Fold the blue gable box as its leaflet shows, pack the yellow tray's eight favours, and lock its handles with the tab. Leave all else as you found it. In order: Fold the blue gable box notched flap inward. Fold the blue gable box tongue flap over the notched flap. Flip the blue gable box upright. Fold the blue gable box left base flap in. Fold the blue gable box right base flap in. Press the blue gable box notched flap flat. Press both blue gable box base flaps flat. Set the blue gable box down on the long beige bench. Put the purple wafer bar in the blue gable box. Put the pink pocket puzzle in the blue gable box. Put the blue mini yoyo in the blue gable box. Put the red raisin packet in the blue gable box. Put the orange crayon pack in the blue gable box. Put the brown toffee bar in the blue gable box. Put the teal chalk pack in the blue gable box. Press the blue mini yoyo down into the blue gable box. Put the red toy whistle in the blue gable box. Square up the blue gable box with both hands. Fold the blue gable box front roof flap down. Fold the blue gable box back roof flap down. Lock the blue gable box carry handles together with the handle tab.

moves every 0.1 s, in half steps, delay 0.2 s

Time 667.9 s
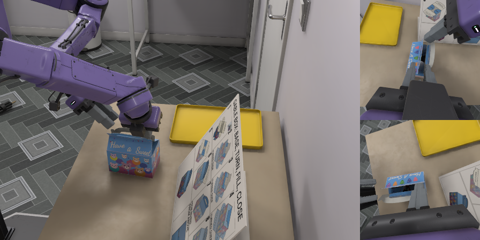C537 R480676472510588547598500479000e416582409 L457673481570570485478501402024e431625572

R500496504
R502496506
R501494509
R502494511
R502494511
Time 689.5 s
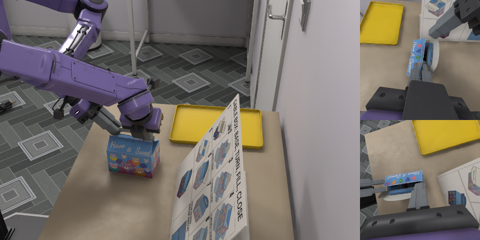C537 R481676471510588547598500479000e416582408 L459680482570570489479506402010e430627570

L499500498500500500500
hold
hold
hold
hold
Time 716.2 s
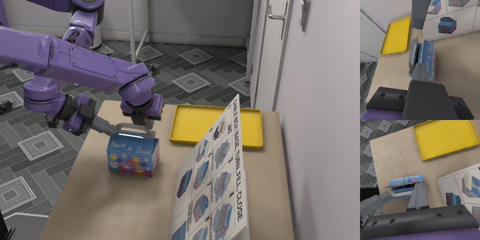C537 R482668473510588547598500479000e416577409 L457678477576563515481545413000e434617546

L500504504
L500508507498500501500
L501510509
L501510509
L501512509
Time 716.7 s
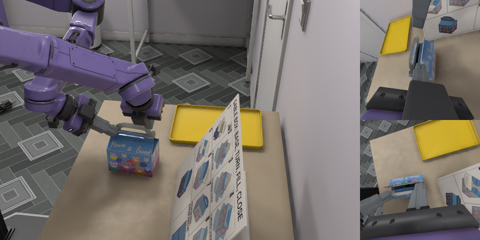C537 R482668473510588547598500479000e416577409 L458679478576563515481544412000e434617547

L503514508
L503516508498500501500
L503516508
L500516507496500500500
L500514507494500502500
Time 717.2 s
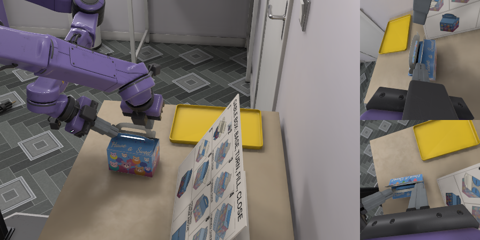C537 R482668473510588547598500479000e416577409 L458682480576563514481543412000e434619549

L502518506490498504500
L502518506490498506500
L502520506490500506500
L503522505490500506500
L503522505493502507500
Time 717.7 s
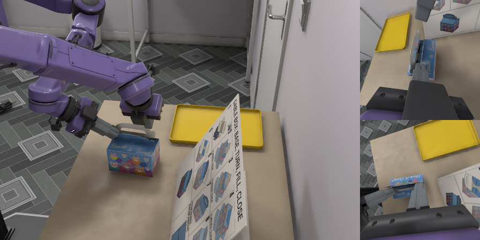C537 R481668473510588547598500479000e416577409 L458683480576564509482536408000e433621552

hold
hold
hold
hold
hold
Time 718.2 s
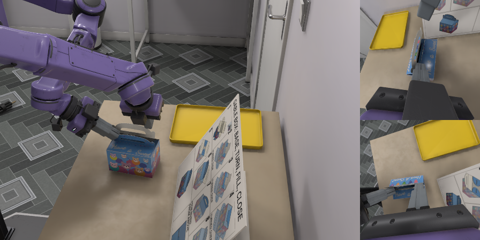C537 R481668473510588547598500479000e416577409 L458684481576565506481531407001e433623555

L499512503508502505500e498508497
L499510503509500504500
L501506502514500503500
L500502500515500502500
L500500500517502501500
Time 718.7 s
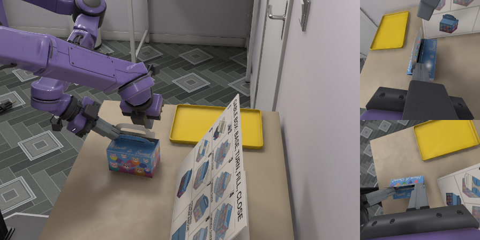C537 R482668473510588547598500479000e416577409 L458684481576564508481533407001e433623554

L500500500515502502500
L500498500515500502500
L500498500513500501500
hold
hold
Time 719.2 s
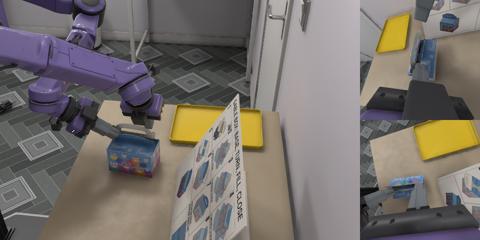C537 R482668473510588547598500479000e415577409 L458683480577563512481541411000e434620550

hold
hold
L499502503502498503500
hold
L500498500502500503500
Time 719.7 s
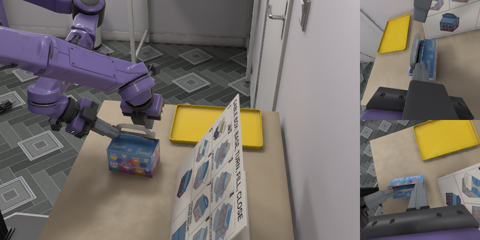C537 R482668473510588547598500479000e415577409 L458682480577562513481542411000e434620550

L500494496499502503500
L501488494496502505500
L500482493490502504500
L500480496486502504500
L498480494480500506500
L498482497472500508500e494520551
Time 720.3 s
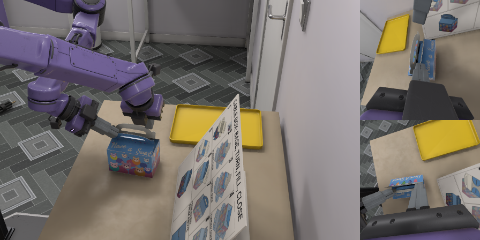C537 R482668473510588547598500479000e415577409 L458680479576564510479539411000e434619552

L499484498463500509500
L499488503459500509500
L499490503457500511500
L500492504457500511500
L502492503455500512500e469542579
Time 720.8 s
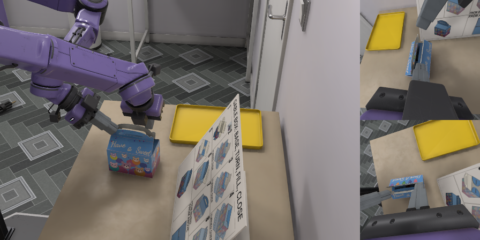C537 R482668473510588547598500479000e416577409 L458677479572569495477517404000e432624564

L502496506455500512500
L502496506454500510500
L500498507454500510500
L502498506456500509500
L500500504461500510500e459530559
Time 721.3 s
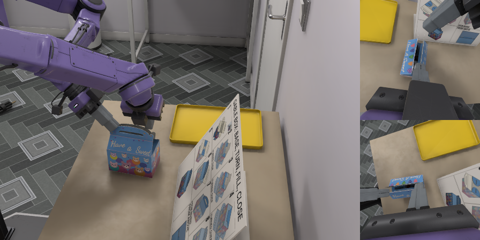C537 R482668473510588547598500479000e416577409 L458676480566569471477482404000e425632579

L500500504466500510500
L499500503475500506500
hold
L499500498502500499500
L498500497518500495500
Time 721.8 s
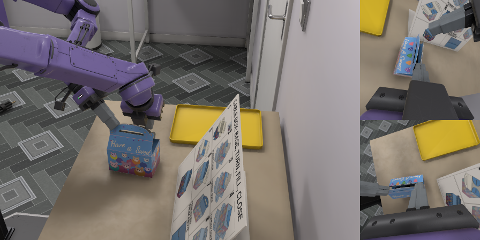C537 R482668473510588547598500479000e415577409 L458676480563565457479461411000e419636588

L500500496532500491500
L498500494541500491500
L498500494546500490500e543470433
L498500494547500489500
L498502494547500489500
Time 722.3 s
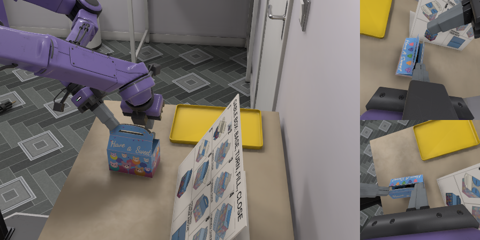C537 R482668473510588547598500479000e416577409 L458676480566568467477477405000e425632580

L498502494549500488500
L499502491550500490500e533460413
L499502491550500490500
L497502492546500490500
L497502492541500491514
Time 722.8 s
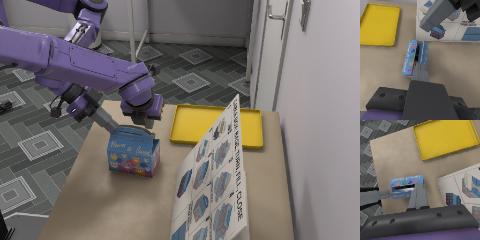C537 R482668473510588547598500479000e416577409 L458677478571570491477511403000e432625563

L498502494531500492507
hold
L500500500506500498506
hold
hold
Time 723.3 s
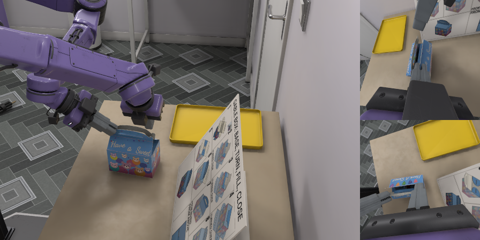C537 R482668473510588547598500479000e415577409 L458677477575566507478535409011e434619552

hold
hold
hold
L498500501500500500505
hold
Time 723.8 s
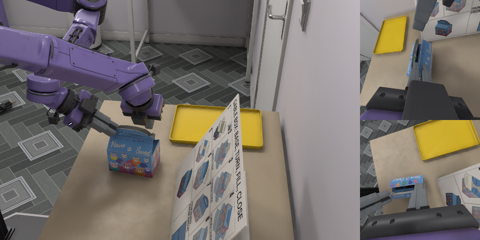C537 R482668473510588547598500479000e415577409 L458677477575566507478535409010e434619552

L498500501500500500497
hold
hold
hold
hold
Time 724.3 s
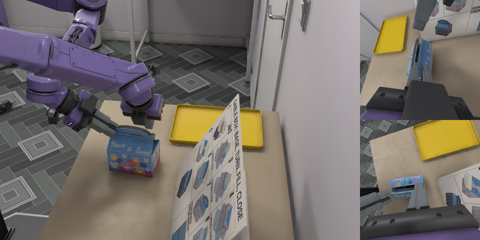C537 R482668473510588547598500479000e415577409 L458677477575566507478535409013e434619552

hold
R497500499497500499500 L500500500500500500496
R497502499496500500500 L500500500500500500488
R497504499492500503500
R499506498490500504500
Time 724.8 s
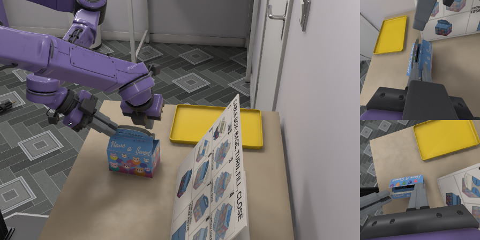C537 R481669473510588545598500479000e416577410 L458677477575566507478535409000e434619552

R500508500489500502500
R500512500489500502500
R501514497488500503500 L501500502502500499500
R501514497488500503500 L501502502504500500500
R499516498488500503500e508502524 L500506504
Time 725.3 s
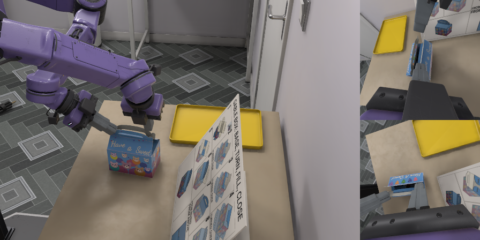C537 R481670473508591540598500479000e417576414 L458677477575566507478535409000e434619552

R499518498488500503500 L500508504506500498500
R499520498485500502500 L502510506506500498500
R502520499485500502500 L500510504506500498500
R500520500488500503500 L500510504506500498500
R500520500488500503500 L500510504508500497500
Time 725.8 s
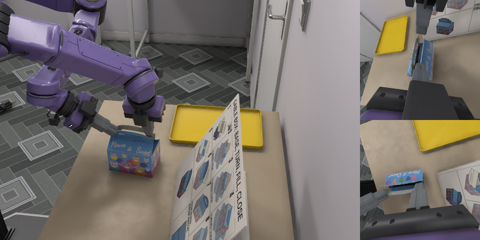C537 R482674473506595530598500479000e418576419 L458679478576564510478539410000e434619551

R501518497489500502500 L500510504509500499500
R500516500489500502500 L499510503
R499514498491502501500 L499508503506500498500
R500512500492500503500 L499508503
R500508504494500502500
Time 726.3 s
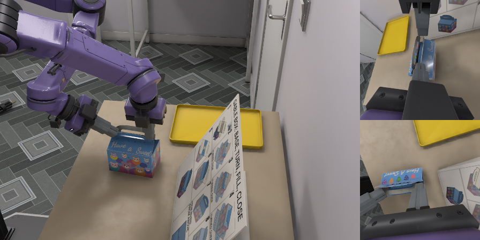C537 R482678472505597523598500479000e420577425 L458681479577563513479544413000e434619549

R502502511 L501504502
R503498517 L501502502497500502500
R506492520 L499502503494500502500e496514517
R505492523 L499504503489500502500
R506492525e504504510 L500506504488500503500
